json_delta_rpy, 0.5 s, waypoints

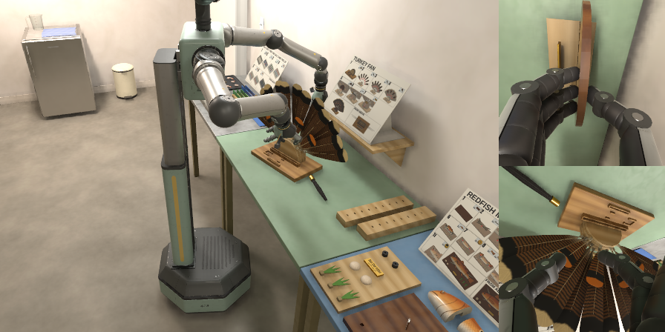R 409 -221 274, 28 51 -81, -89 46 -2, 36, tips 0 -28 145, 23 99 132, 0 26 147, -23 102 129. L 684 357 125, 6 2 -100, 95 30 6, 4, tips 0 11 144, 23 -10 146, 0 -10 146, -23 -10 146. Base. Camera 124 -1712 1120, 6 84 -54, 100 -7 1

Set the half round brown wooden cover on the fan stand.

{"right": {"position": {"x": 0.0, "y": -0.1, "z": -0.1}, "grip": 0.28, "thumb": {"thumb_x": 0.0, "thumb_y": 0.5, "thumb_z": -0.1}, "index": {"index_x": 0.0, "index_y": 2.9, "index_z": -2.9}, "middle": {"middle_x": 0.0, "middle_y": 0.1, "middle_z": -0.1}, "ring": {"ring_x": 0.0, "ring_y": -0.5, "ring_z": 0.8}}, "left": {"position": {"x": -0.4, "y": -0.5, "z": 12.1}, "rotation": {"roll": 0.0, "pitch": -0.1, "yaw": 0.0}, "grip": 0.00, "thumb": {"thumb_x": 0.0, "thumb_y": -19.3, "thumb_z": -10.4}, "index": {"index_x": 0.0, "index_y": 9.5, "index_z": -4.0}, "middle": {"middle_x": 0.0, "middle_y": 10.2, "middle_z": -4.0}, "ring": {"ring_x": 0.0, "ring_y": 10.3, "ring_z": -4.0}}, "base": {"forward": 0.1, "left": 0.1, "turn_left": 0.0}}
